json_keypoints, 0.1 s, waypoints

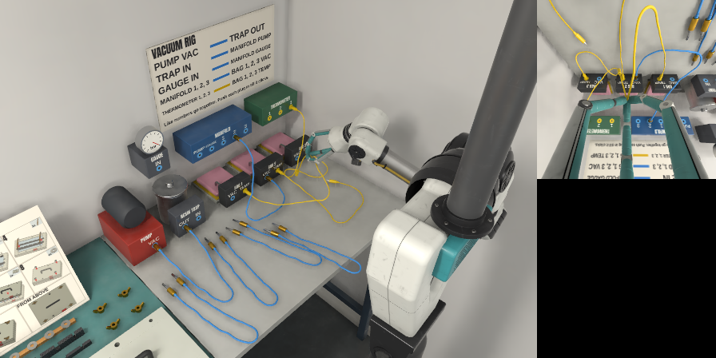R 558 -424 200, 71 -5 -71, 40 85 35, 0, tips 0 -5 200, 6 4 201, -4 3 201. Base. Camera -149 555 1101, 51 -57 -64, -74 -67 0
{"arm": {"points": [473.4, -418.2, 285.1, 554.0, -432.3, 196.8, 562.1, -415.3, 203.7], "thumb": [0.0, -5.2, 200.4], "index": [6.1, 4.5, 200.6], "middle": [-4.3, 3.3, 200.7]}, "base": [0.0, 0.0, 0.000]}

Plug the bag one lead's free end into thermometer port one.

{"arm": {"points": [461.2, -401.9, 280.9, 541.8, -416.6, 192.6, 550.0, -399.8, 199.6], "thumb": [0.0, 2.2, 198.0], "index": [-2.2, -1.7, 197.3], "middle": [4.1, -2.1, 197.0]}, "base": [-0.1, 0.4, 0.000]}
